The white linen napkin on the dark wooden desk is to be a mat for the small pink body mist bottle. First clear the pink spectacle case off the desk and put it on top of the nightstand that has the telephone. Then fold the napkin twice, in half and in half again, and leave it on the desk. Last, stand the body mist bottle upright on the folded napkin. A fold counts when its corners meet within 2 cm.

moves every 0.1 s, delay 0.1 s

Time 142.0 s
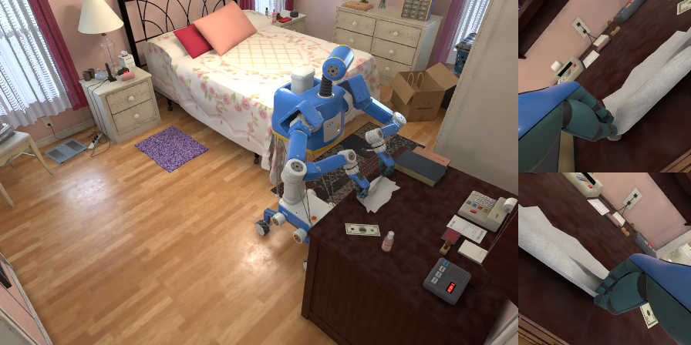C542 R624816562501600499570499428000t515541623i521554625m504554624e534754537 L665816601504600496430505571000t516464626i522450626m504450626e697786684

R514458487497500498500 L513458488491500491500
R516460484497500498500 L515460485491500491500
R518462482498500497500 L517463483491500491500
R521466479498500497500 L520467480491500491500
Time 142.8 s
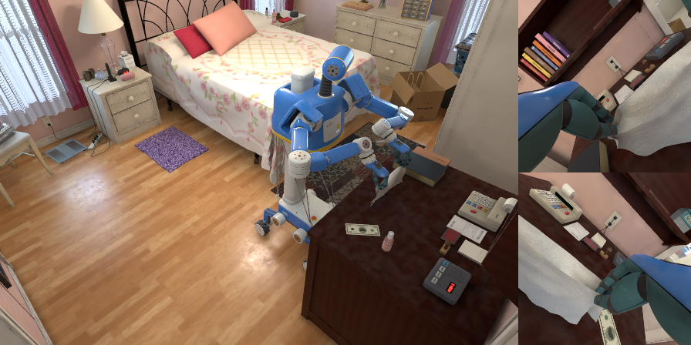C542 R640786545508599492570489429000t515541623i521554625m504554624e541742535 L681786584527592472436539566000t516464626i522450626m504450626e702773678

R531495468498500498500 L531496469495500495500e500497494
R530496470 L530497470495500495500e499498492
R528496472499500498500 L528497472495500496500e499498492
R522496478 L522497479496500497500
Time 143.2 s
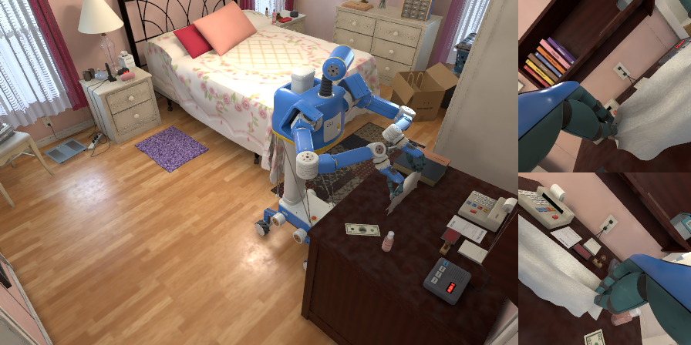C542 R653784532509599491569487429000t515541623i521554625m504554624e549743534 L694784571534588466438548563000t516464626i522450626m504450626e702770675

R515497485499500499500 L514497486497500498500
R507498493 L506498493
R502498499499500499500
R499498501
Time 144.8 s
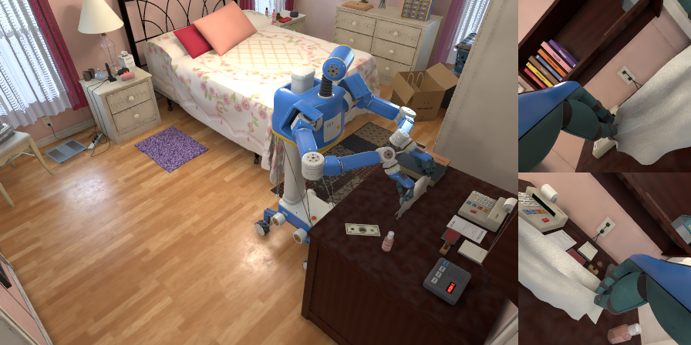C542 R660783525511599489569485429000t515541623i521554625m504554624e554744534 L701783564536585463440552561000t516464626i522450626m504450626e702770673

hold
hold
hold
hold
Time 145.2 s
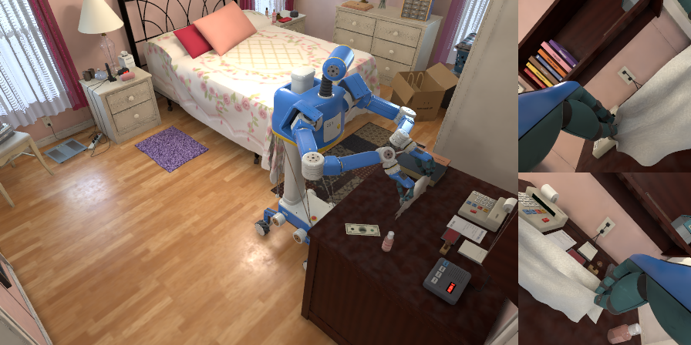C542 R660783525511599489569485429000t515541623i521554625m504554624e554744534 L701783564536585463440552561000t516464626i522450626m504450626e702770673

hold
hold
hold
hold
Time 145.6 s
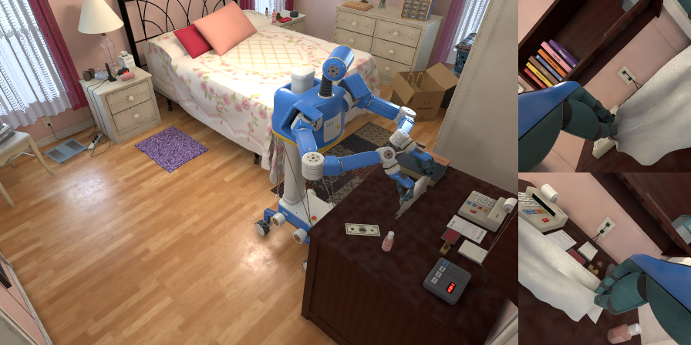C542 R660783525511599489569485429000t515541623i521554625m504554624e554744534 L701783564536585463440552561000t516464626i522450626m504450626e702770673

hold
L500499502
R498498500 L501499503
L502498503
R497499499 L502498503
hold
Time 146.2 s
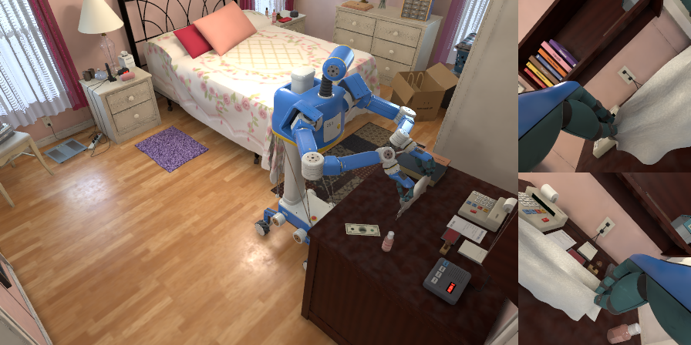C542 R660783525511599490569485429000t515541623i521554625m504554624e554743534 L701783564536585463440552561000t516464626i522450626m504450626e702770674

hold
R499498500 L500499501500500499500
hold
hold
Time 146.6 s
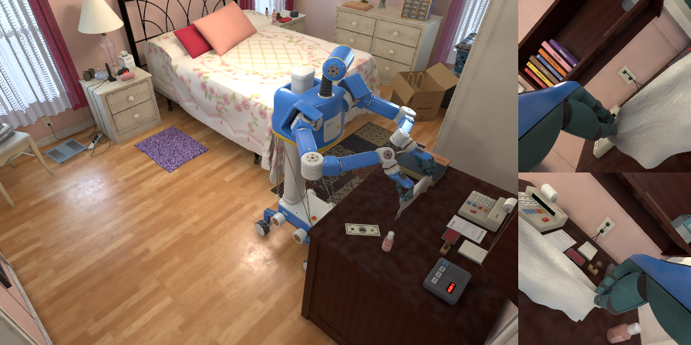C542 R660783524511599490569485430000t515541623i521554625m504554624e554744534 L702783564536585463440552561000t516464626i522450626m504450627e702770674

hold
hold
hold
hold
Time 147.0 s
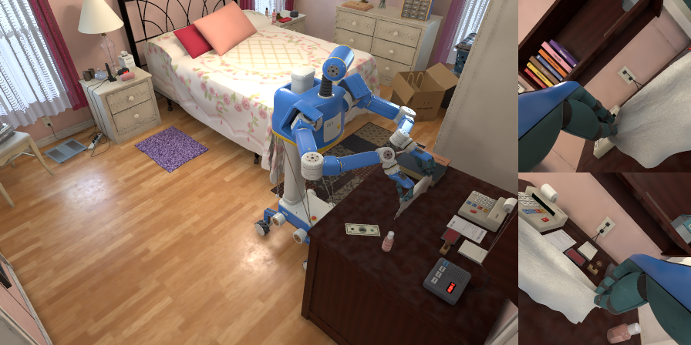C542 R660783524511599490569485430000t515541623i521554625m504554624e554744534 L702783564537585463440552561000t516464626i522450626m504450627e702770674

hold
L500498502
hold
hold
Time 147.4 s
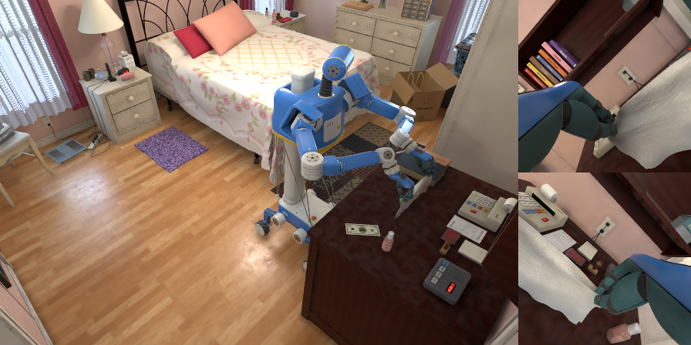C542 R660783524511599490569485430000t515541623i521554625m504554624e554744534 L701783564537585463440552561000t516464626i522450626m504450627e702770674

hold
hold
hold
R496506503 L498505504503500503500
R491514507 L495512508505500505500
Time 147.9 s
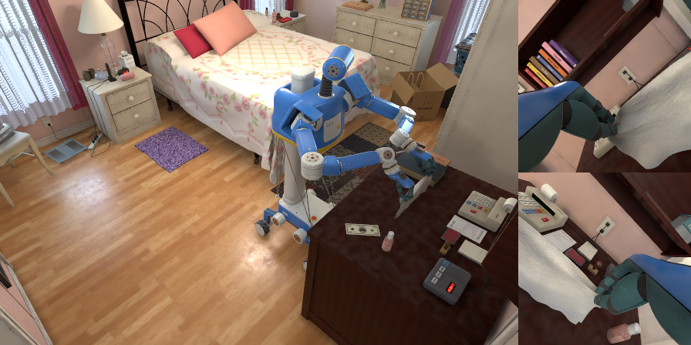C542 R660783524511599490569485430000t515541623i521554625m504554624e554744534 L701783565536585463440552561000t516464626i522450626m504450627e702770674

R484522514 L487519515505500505500
R477525521 L480522522504500504500e499510511
R473525526 L475523527e498512514
R471523528 L473523530e497514516
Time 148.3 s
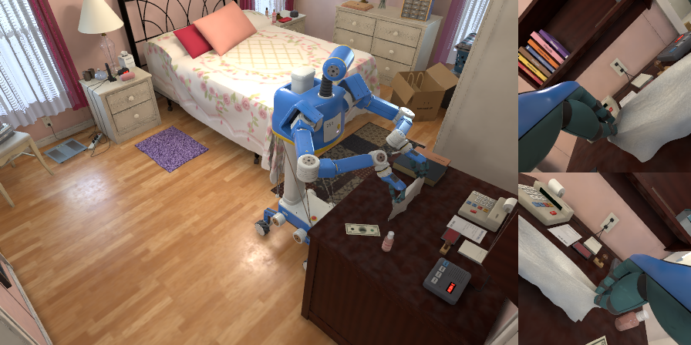C542 R653793531511599489569485430000t515541623i521554625m504554624e549747534 L695792571531590468437544564000t516464626i522450626m504450627e702773676

R471524528 L473525530e495517516
R472526527 L474526529e494518516
R474529525 L475529527e493519515
R475530523 L477531525e492519515
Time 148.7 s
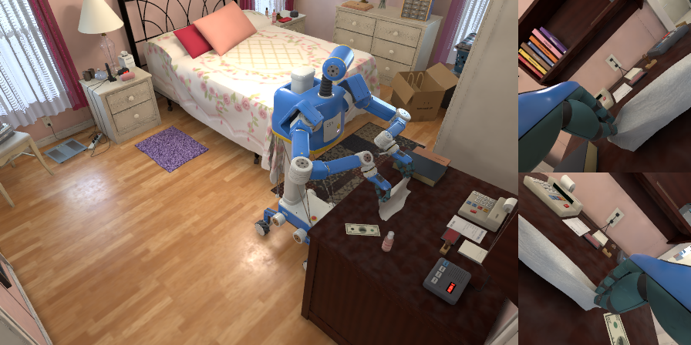C542 R643801541511599489569485430000t515541623i521554625m504554624e541751535 L686801581530590468437544564000t516464626i522450626m504450627e700779683

R477532522 L479532523e491519514
R479532520 L480532522e490518514
R483527516 L484527518
R488519511 L490519512
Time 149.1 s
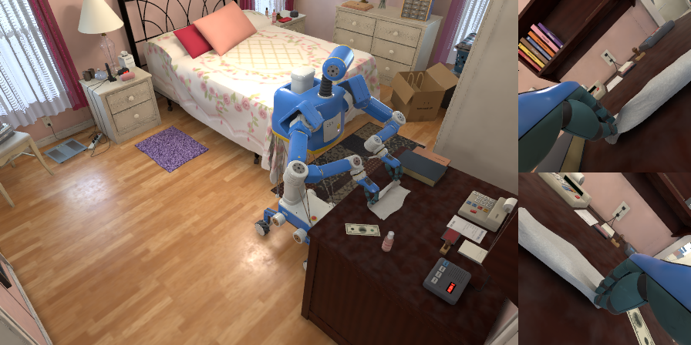C542 R634816550511599489569485430000t515541623i521554625m504554624e536757537 L676815591530590468437544564000t516464626i522450626m504450627e697787689

R493510506 L495510507
R497503502
L500500502
hold
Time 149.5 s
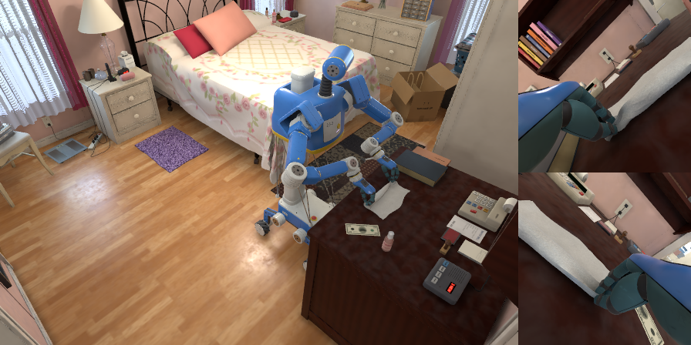C542 R632820553511599490569485430000t515541623i521554625m504554624e535760538 L674819593530590468437544564000t516464626i522450626m504450627e695790691

hold
R499499499503500504500 L500499502
R499499499507500508500 L499499503
R499499499510500510500
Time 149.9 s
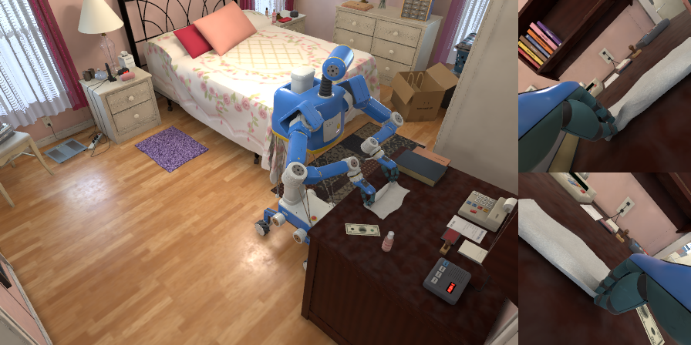C542 R631820552508599492570489429000t515541623i521554625m504554624e535760537 L674819593530590468437544564000t516464626i522450626m504450627e695790691

R499499500512501512500 L499500503
R499498500511501511500 L499499503
R499498500509500509500 L499499503
R499498500505500505500
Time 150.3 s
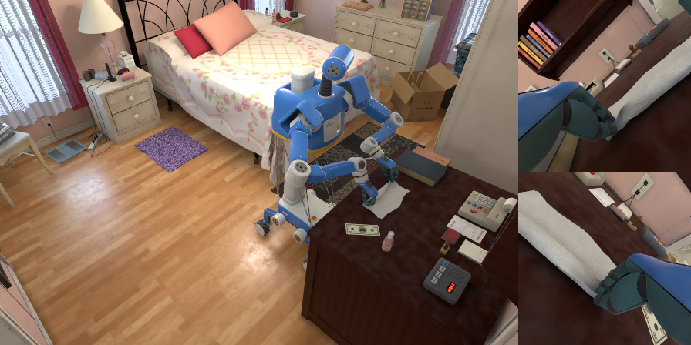C542 R631820553493599507570510429000t515541623i521554625m504554624e539756536 L673819594530590468437544564000t516464626i522450626m504450627e694790692

hold
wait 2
Rt501505498i500497499m500502500 Lt500494497i499501499m500499498
Rt500492500i500508500m500510501 Lt499505499i500489501m500488500
Rt499482501i500516501m500516501 Lt499512499i499487499m501487498
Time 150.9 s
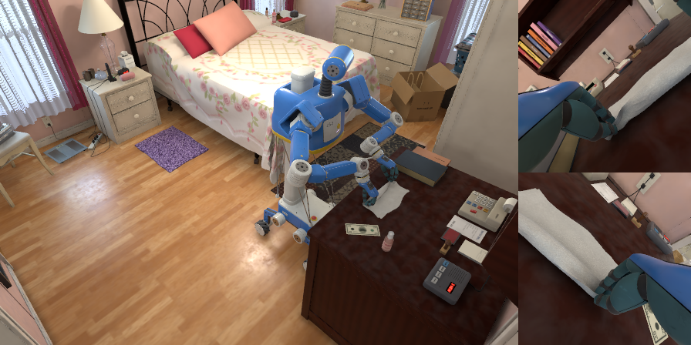C542 R631820553490599511569514429000t516541623i521554625m504555624e540755536 L673819594530590469437544564000t516463625i522449626m504449627e694790692

Rt499480501i500517500m500515500 Lt499515500i500480500m501484500
Rt500487501i500511500m500509500 Lt500510500i500487500m500489500
Rt500495500i500504500m500503500 Lt500504500i500493500m500493500
hold
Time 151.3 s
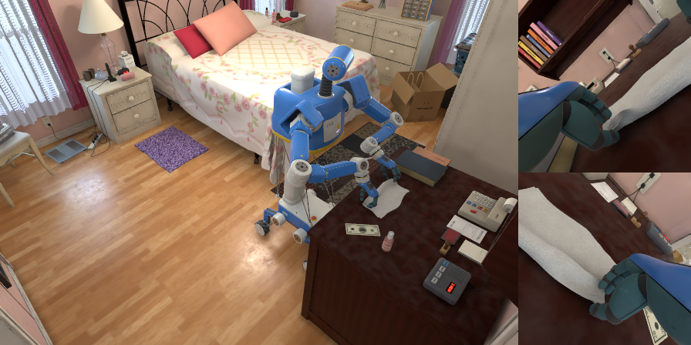C542 R631820553490599510569514429033t515523624i521571625m504571625e540755536 L673819594530590469437544564029t515476624i521431626m504432626e694790692

hold
hold
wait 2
R500492501 L498490502502500501500
R500483501 L496479504503500503500
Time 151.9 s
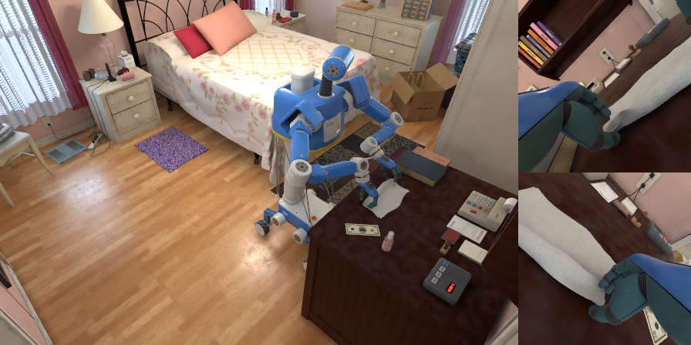C542 R631820553490599510569515429034t515522624i521572625m504571625e540755536 L673819594530590469437543564032t515477624i521430625m504430625e694790692

R499470500 L495464506506500506500e509485488
R498461498500499500500 L495455507508501508500e512479484
R498460495499496499500 L497459506510504509500e512477487
R498465493498493498500 L499470504511508508500e511478494
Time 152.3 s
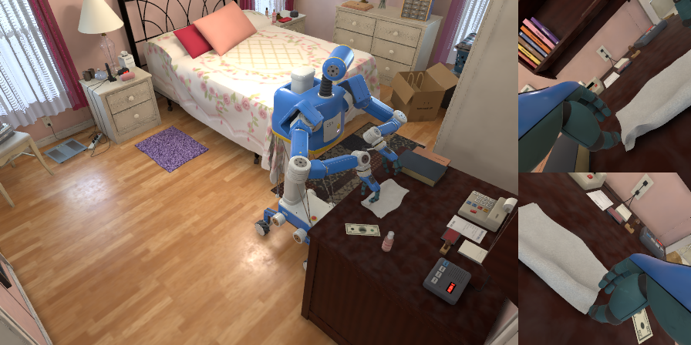C542 R631809553490599510570514430034t515522624i521572625m504571625e539750535 L672807596523594476434534568032t515477624i521430625m504430625e698785688

R497471491497489496500 L501477502512512508500
R497477491496486494500 L502482501511513508500
R497481491496486494500 L502484501511513508500
R497484491496488495500 L502486501510512507500
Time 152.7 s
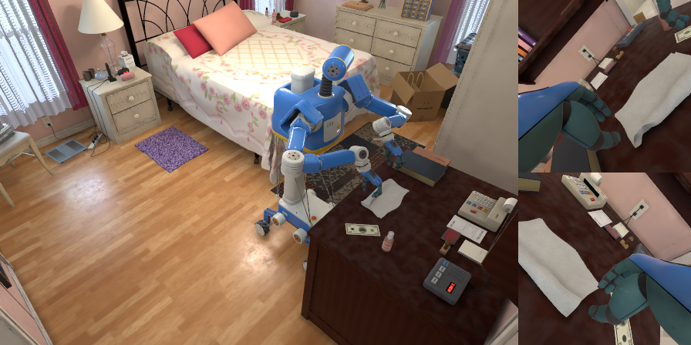C542 R630797548495600504581506442034t515522624i521572625m504571625e532742536 L671796597508599491444512582032t515477624i521430625m504430625e702776687

R497488492497491496500 L502489500507509506500
R498492495498493497500 L501492500505506504500
L500496501502503502500
hold
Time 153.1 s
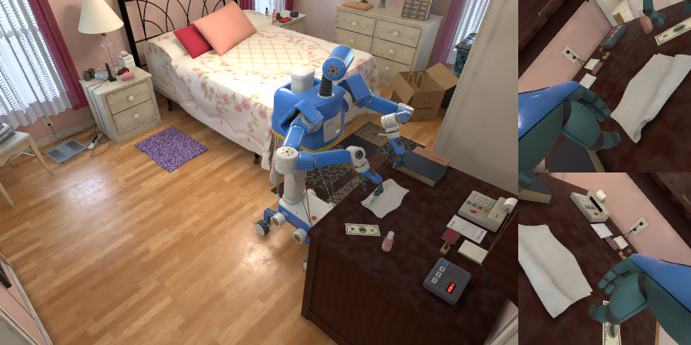C542 R629793545500600500588500452034t515522624i521572625m504571625e526739538 L672793597501600500454500589032t515477624i521430625m504430625e704771686

hold
hold
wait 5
R501499504501500500500
R504500507504500499500
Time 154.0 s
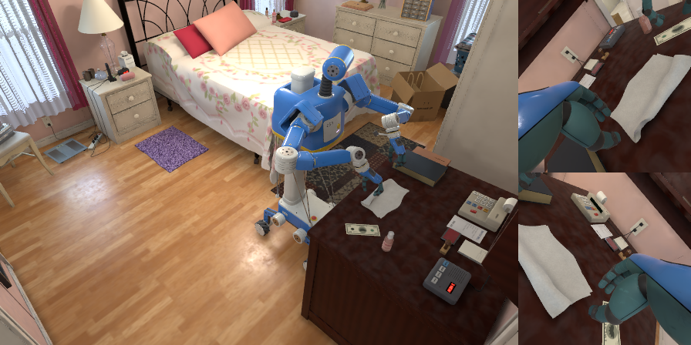C542 R629793545500600500588500452034t515522624i521572625m504571625e525739538 L672793598500600500454500589032t515477624i521430625m504430625e704771687

R507501511508499498500e505499499
R510502515511499497500e506499498 Le500499499
R513501519514500496500e509499498
R517500523518501494500e509502497 L500498501500500500500
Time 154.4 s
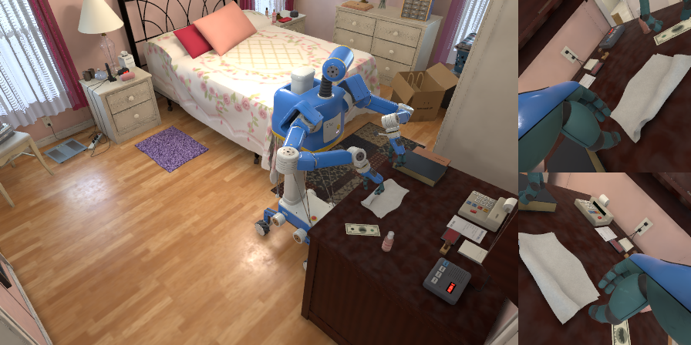C542 R632794549503599510588502453034t515522624i521572625m504571625e527739538 L672793598500600500454500589032t515477624i521430625m504430625e704771686

R520500526521502493500e512502497
R523496527524503493500e512499496
R525493528526504493500e515499497
R528488527529506492500e517498497
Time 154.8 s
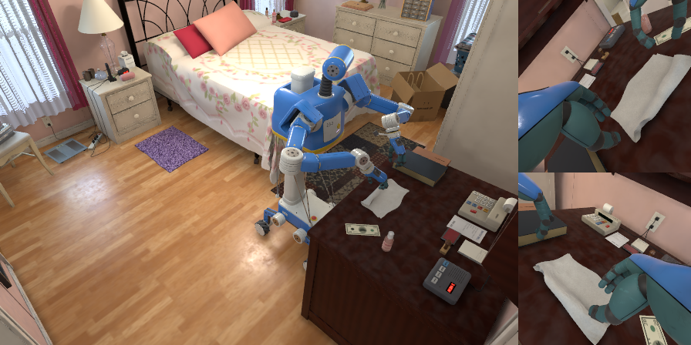C542 R640793560511592538588508453034t515522624i521572625m504571625e531739537 L672793598500600500454500589032t515477624i521430625m504430625e704770687

R530484526531508491500e517499497
R531477523533511491500e516500497 L500496500
R529475521536513492500e516504498
R528470518538514493500e514506498 Le500500500
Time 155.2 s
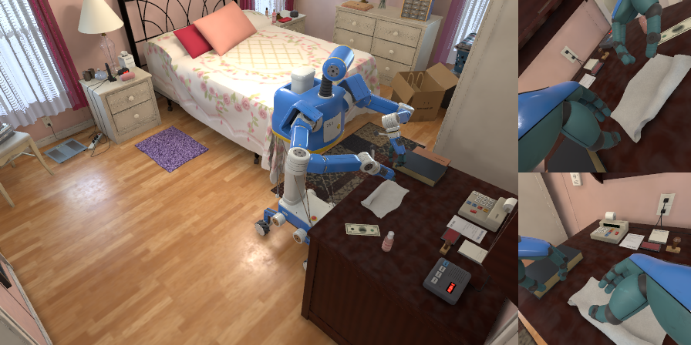C542 R652788570525570567585518450034t515522624i521572625m504571625e538738535 L672793597500600500454500589032t515477624i521430625m504430625e704771686

R526467515541515494500e512509498 Le500500501
R524464512543516496500e508513498
R520465508545516498500e507518499
R518464502547516499500e507520500
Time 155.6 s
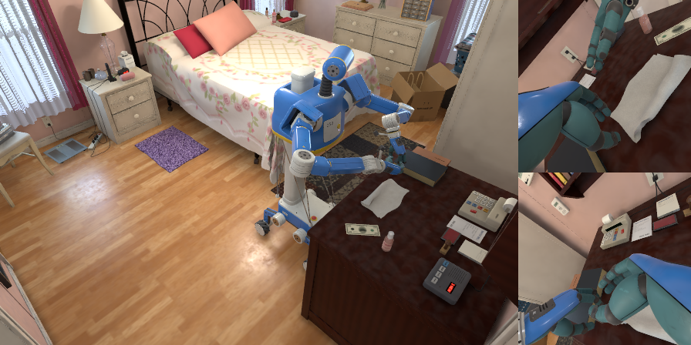C542 R665772578548516586575543450034t515522624i521572625m504571625e543741535 L672793597500600500454500589032t515477624i521430625m504430625e704771686

R516469493549517501500e504519500
R515474486550518503500
R514481479551518505500
R512490474551518506500
